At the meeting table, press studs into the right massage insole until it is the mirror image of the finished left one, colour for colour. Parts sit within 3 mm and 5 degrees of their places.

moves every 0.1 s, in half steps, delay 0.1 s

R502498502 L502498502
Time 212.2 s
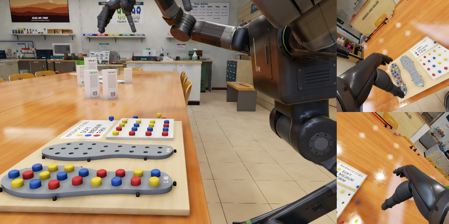C512 R456474476500600500400500508096t515488623i521606624m504606625r487607622l472604602e519466531 L495473378500600500600500492096t515512623i521394624m504394625r487393622l472396602e530474317

L502500504
L502506508500502500500e506498496
L498516514500506500500
L492526520500510500500e514498490
L488538526500512500500e514500488
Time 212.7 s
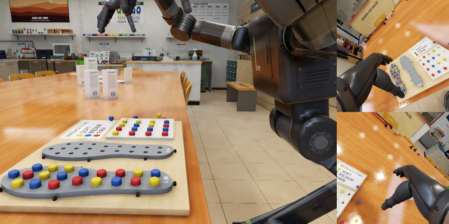C512 R456474476500600500400500508096t515488623i521606624m504606625r487607622l472604602e519465531 L494474380500600500600500491096t515512623i521394624m504394625r487393622l472396602e531474317

L486546532500516502500
L486558540500520500500
L486566550500522500500
L486578554500524500500
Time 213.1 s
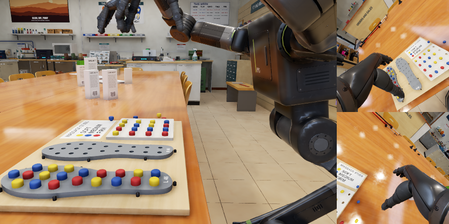C512 R456474476500600500400500508096t515488623i521606624m504606625r487607622l472604602e519466531 L491483385500600500598500481096t515512623i521394624m504394625r487393622l472396602e532476315

L484586556500526502500
L480590556500528502500
L475592558500528500500
L473590558502528500500
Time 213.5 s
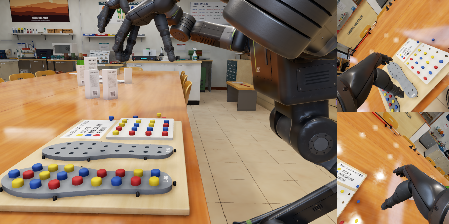C512 R456474476500600500400500508096t515488623i521606624m504606625r487607622l472604602e519466531 L488500396500600499593500464096t515512623i521394624m504394625r487393622l472396602e529484317

L471590560502528500500
L474586556500526502500
L476582554500526502500
L480574548500524502500
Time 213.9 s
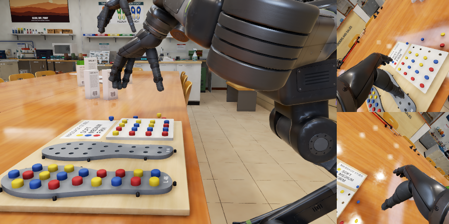C512 R456474476500600500400500508096t515488623i521606624m504606625r487607622l472604602e519466531 L482517407501600499585499447096t515512623i521394624m504394625r487393622l472396602e524493322

L482570544502520500500
L484556538502516500500
L486544530500514502500
L490530522500512502500
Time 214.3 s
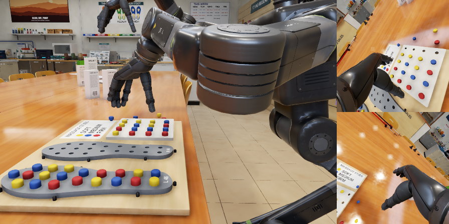C512 R456474476500600500400500508096t515488623i521606624m504606625r487607622l472604602e519466531 L478531415501600500577499436096t515512623i521394624m504394625r487393622l472396602e521501327

L494520514
L496510508500504500500
L500502504
hold
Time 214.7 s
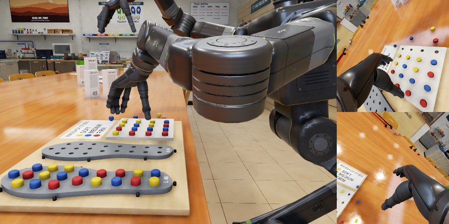C512 R456474476500600500400500508096t515488623i521606624m504606625r487607622l472604602e519466531 L476536419500600500573500432096t515512623i521394624m504394625r487393622l472396602e520503329

hold
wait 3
L504496500
hold
hold
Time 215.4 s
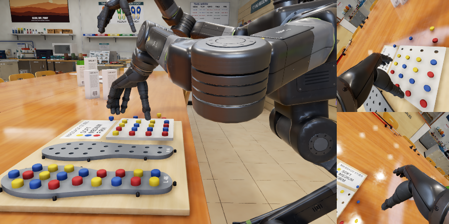C512 R456474476500600500400500508096t515488623i521606624m504606625r487607622l472604602e519466531 L476536419500600499573499431096t515512623i521394624m504394625r487393622l472396602e520503329

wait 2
Li499500500m500508500r500502501
Li497500500m500530494r500525500l501510505
Li495500500m501553474r501555484l504540505
Li495500500m502551454r502559458l507562483
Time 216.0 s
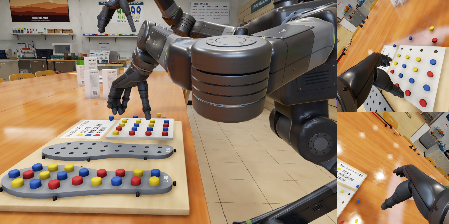C512 R456474476500600500400500508096t515488623i521606624m504606625r487607622l472604602e519466531 L476536419500600499573499431092t515512623i519394624m504416622r487410623l472402606e520503329

Lm502529458r502537446l506551456
Lm501509476r501512463l503523457
Lm500501492r501501485l500502474
Lr500499497l500500494
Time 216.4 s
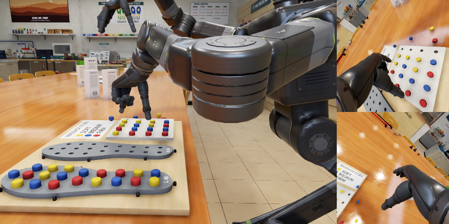C512 R456474476500600500400500508096t515488623i521606624m504606625r487607622l472604602e519466531 L476536419500600499573500431072t515512623i515395624m506456576r490460568l479462566e520503329

Lm500500499r500500498l501500498
Lt500498501i500508502r500500499l501500498
Lt500493502i500513502
L500500500t500488501i500516497
L502506502t500487501i500512494
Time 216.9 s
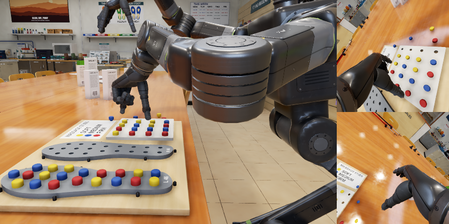C512 R456474476500600500400500508096t515488623i521606624m504606625r487607622l472604602e519466531 L476536419500600499573499431066t515510624i515402625m506456575r490460566l479461560e520503329

L502510502i500510487
L504512502i501511486
L504512502t500499497i501510489
L504514502t500495493i501510495
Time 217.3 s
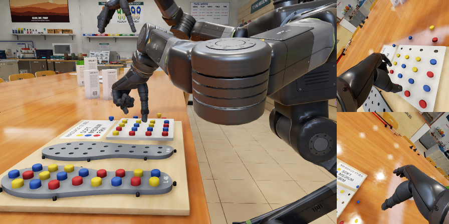C512 R456474476500600500400500508096t515488623i521606624m504606625r487607622l472604602e519466531 L476538419500600499573499431043t515497625i515420613m506456575r490460566l479461560e520504329

L502512502t500490485i501508499
L502508502t501489484
L502504502t501490488
Lt501490495
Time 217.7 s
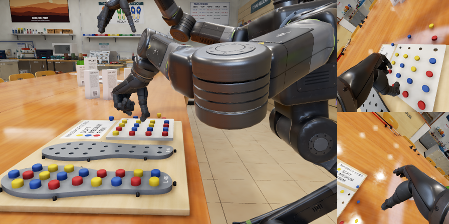C512 R456474476500600500400500508096t515488623i521606624m504606625r487607622l472604602e519466531 L477541419500600499573499431027t516486612i517431608m506456574r490460566l479461560e520505329

L502500500t501492499
Lt500497499i501506498m500500499r500500499l500499499
Lt499504500i500501500m501500500r500500499
Lt500498500i500499500m501500500r500500501
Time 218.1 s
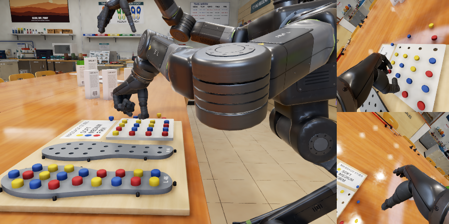C512 R456474476500600500400500508096t515488623i521606624m504606625r487607622l472604602e519466531 L477541419500600499573499431017t517477607i517433608m506456574r490460566l479461560e520506329

L502500500t501494499i501503499m500500499r500500499
L500502500t501496500i500499500m499500500r500500501l500500501
L500508500t500497499i500503499m499500500r500500499l500501500
L496516500t500501500i499497501m500500501r500500501
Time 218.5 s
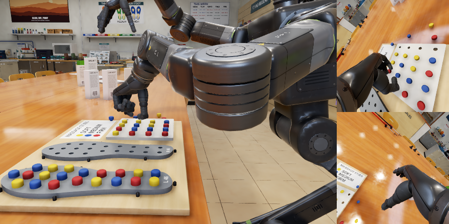C512 R456474476500600500400500508096t515488623i521606624m504606625r487607622l472604602e519466531 L477542419500600499573499431013t517474606i518435607m506457573r490460566l479460559e520506329

L496522502
L496526502
L498528502
L500526498e508506498
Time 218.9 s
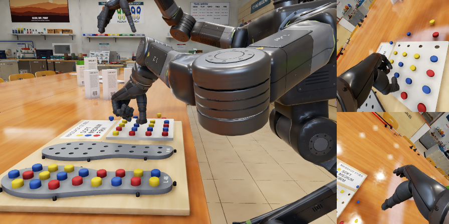C512 R456474476500600500400500508096t515488623i521606624m504606625r487607622l472604602e519466531 L475546419500600499573499431015t517474606i517432608m506457574r490460566l478461559e521508330

L500520498
L502514498
L502510500
L502504502
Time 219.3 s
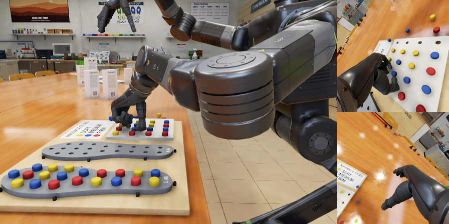C512 R456474476500600500400500508096t515488623i521606624m504606625r487607622l472604602e519466531 L475550419500600499573499431015t517475606i517432608m506457574r490460566l478461559e522509329

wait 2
Lt500498500i500501501
L504500500500500500500t500495500i500504501
hold
Li500504500
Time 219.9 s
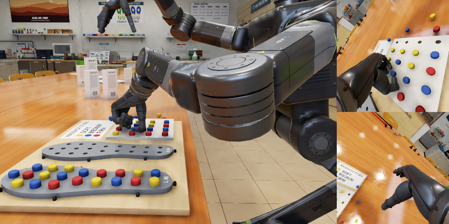C512 R456474476500600500400500508096t515488623i521606624m504606625r487607622l472604602e519466531 L475551419500600500573500431012t517473606i517434607m506457574r490460566l478461559e522509330

Lt500498500i500505500
Lt500503500
Li500504501
Li500504501
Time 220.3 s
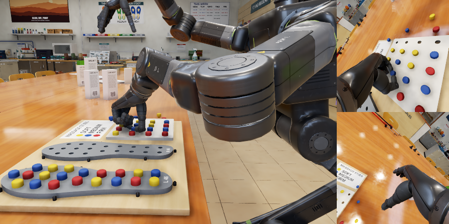C512 R456474476500600500400500508096t515488623i521606624m504606625r487607622l472604602e519466531 L475551419500600500573500431007t517470606i518439607m506457574r490460566l478461559e522509329

Li500504500
Li500505500
Li500505500
Li500500501
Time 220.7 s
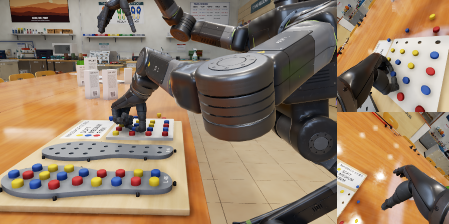C512 R456474476500600500400500508096t515488623i521606624m504606625r487607622l472604602e519466531 L475551419500600500573500431008t517473606i518443608m506457574r490460566l478461559e522509329

Lt500497499i500501499m500500499r500500499
Lt501495499i501503498m500500497r500500497l501499498
Lt501494498i501505497
L502500498m500500497r500500497l501499497
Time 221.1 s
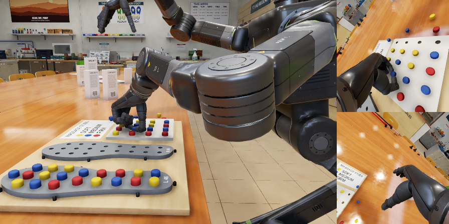C512 R456474476500600500400500508096t515488623i521606624m504606625r487607622l472604602e519466531 L475551419500600500573500431006t517471606i519444607m506456573r490460565l479461559e522509329

Lt500495498i501507497m500500497r500500497
L502500500m500500497r500500497l500500498
R502498500 Lm500500497r500500497l500500498
hold
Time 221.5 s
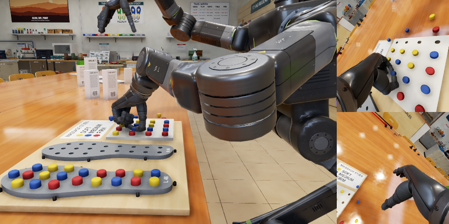C512 R456474476500600500400500508096t515488623i521606624m504606625r487607622l472604602e519466531 L475551419500600500573500431004t518469607i518442608m506456569r490460562l479460555e522509329

L504502500t499497497m500500497r500499497l500499498
hold
Lm500500497r500499497l500499498
hold
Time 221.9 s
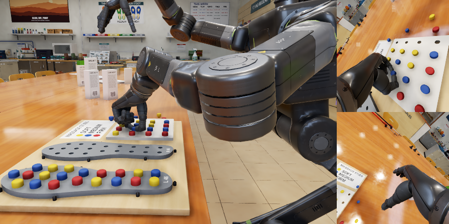C512 R456474476500600500400500508096t515488623i521606624m504606625r487607622l472604602e519466531 L476551419500600500573500431004t518469607i518442608m507456565r490459558l478459553e522509329

hold
L504500500m500499498r499499499l500499499
L504496500
L502492500
L502486500
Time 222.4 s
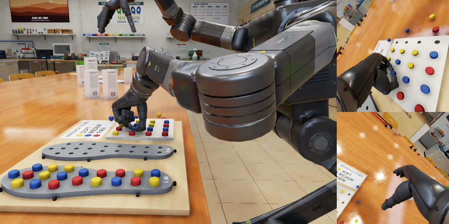C512 R456474476500600500400500508096t515488623i521606624m504606625r487607622l472604602e519466531 L476550419500600500573500431005t518469607i518442609m507455563r490458556l478458551e522509329

L502478500
L502476500
L502478502
L502482502
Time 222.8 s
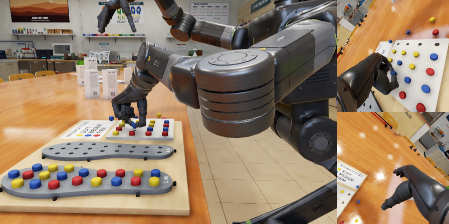C512 R456474476500600500400500508096t515488623i521606624m504606625r487607622l472604602e519466531 L476547419500600500573500431005t518469607i518442609m507455562r490458556l478458551e522508329

L502486502
L502490500
Lt498498498i502509495r500499499
hold
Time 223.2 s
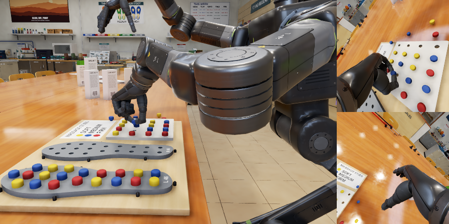C512 R456474476500600500400500508096t515488623i521606624m504606625r487607622l472604602e519466531 L476545419500600500573500431005t518469607i518442609m507455562r490458556l478458551e521507329

hold
L502492500
L502484500
L494476494
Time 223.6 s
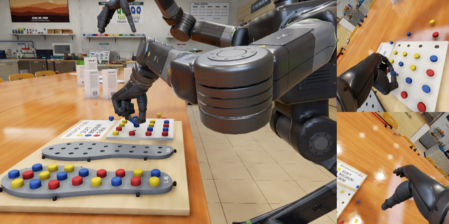C512 R456474476500600500400500508096t515488623i521606624m504606625r487607622l472604602e519466531 L476544419500600500573500431005t517469606i519442609m507455562r490457556l478458551e521507329

L486474486
L468478474
L456486466
L442494453
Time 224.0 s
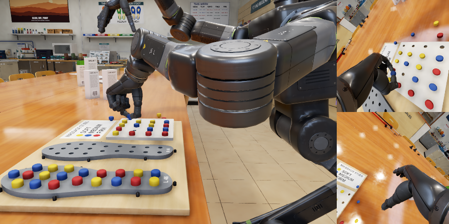C512 R456474476500600500400500508096t515488623i521606624m504606625r487607622l472604602e519466531 L472540416500600500573500431005t517469606i519442609m507455562r490457556l478458551e521505328

L436498447
L431500439
L429500437
L429500435
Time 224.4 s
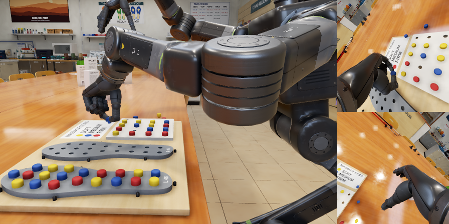C512 R456474476500600500400500508096t515488623i521606624m504606625r487607622l472604602e519466531 L459540405500600500573500431005t517469606i519442609m507455562r490457556l478458551e522503327

L429498435e494490502
L431500439
L432500445
L438500451
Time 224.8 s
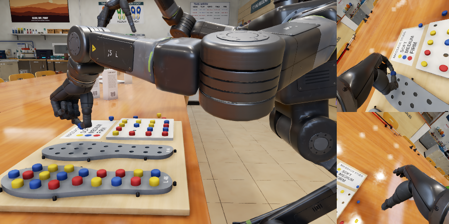C512 R456474476500600500400500508096t515488623i521606624m504606625r487607622l472604602e519466531 L445541393500600500573500431005t517469606i519442609m507455562r490457556l478458551e522502327

L446496456
L456498462
L466502470
L480508484
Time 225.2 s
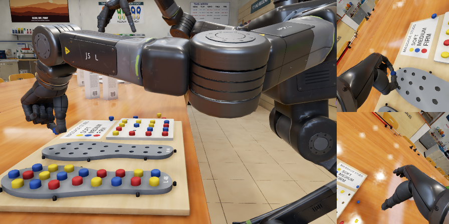C512 R456474476500600500400500508096t515488623i521606624m504606625r487607622l472604602e519466531 L434541384500600500572500431005t517469606i519442609m507455562r490457556l478458551e519502330

L492510494
hold
L502502502
hold
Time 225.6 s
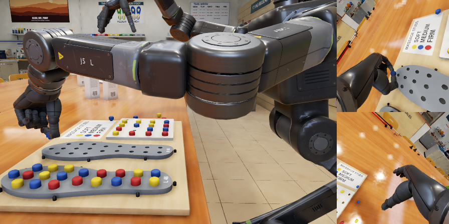C512 R456474476500600500400500508096t515488623i521606624m504606625r487607622l472604602e519466531 L432543383500600500573500431005t517469606i519442609m507455562r490457556l478458551e518502331

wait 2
L502502502
L502508500
L502516500
L502518500
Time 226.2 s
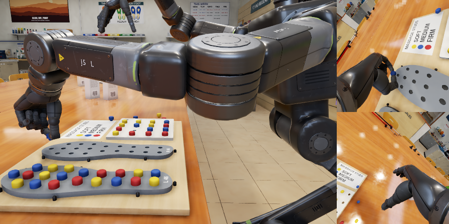C512 R456474476500600500400500508096t515488623i521606624m504606625r487607622l472604602e519466531 L432544383500600500573500431005t517469606i519442609m507455562r490457556l478458551e518503331

L502518502
L502512504
L502506504
L502500502t500498499
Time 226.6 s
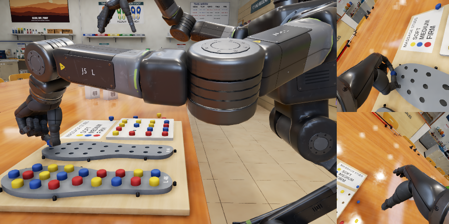C512 R456474476500600500400500508096t515488623i521606624m504606625r487607622l472604602e519466531 L432548383500600500573500431005t517469606i519442609m507455562r490457556l478458551e518505332

hold
hold
hold
L502500500
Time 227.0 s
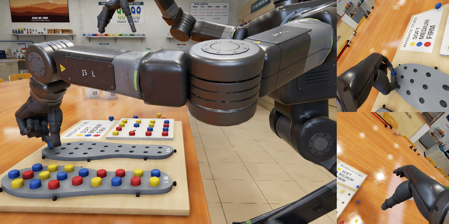C512 R456474476500600500400500508096t515488623i521606624m504606625r487607622l472604602e519466531 L432548383500600500573500431005t517469607i519443609m507455562r490457556l478458551e518505332

L502502502
L502506502
L502508502
L500508500
